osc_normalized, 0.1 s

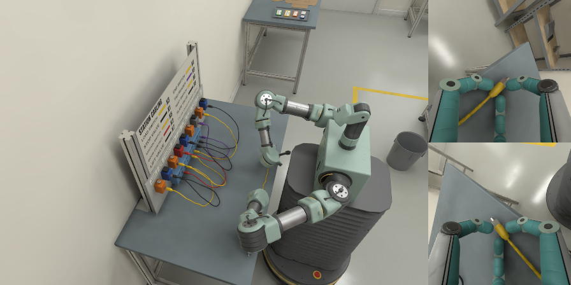R 315 -159 11, -3 -68 -74, 3 74 -68, 26, tips 0 -20 132, 19 9 132, -19 9 132. L 313 396 11, -6 67 -74, -6 74 67, 25, tips 0 20 133, 19 -9 132, -19 -9 132. Base. Camera 265 911 1299, 23 -62 -75, -95 -31 -3

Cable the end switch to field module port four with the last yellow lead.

[-0.004, -0.004, -0.003, 0.000, 0.000, 0.000, 0.74, 0.000, 0.011, 0.000, -0.011, -0.008, -0.001, 0.015, -0.009, -0.004, 0.000, 0.000, 0.000, 0.000, 0.000, 0.000, 0.73, 0.000, -0.011, -0.003, -0.011, 0.009, -0.001, 0.011, 0.007, -0.006, 0.000, 0.000, 0.000]
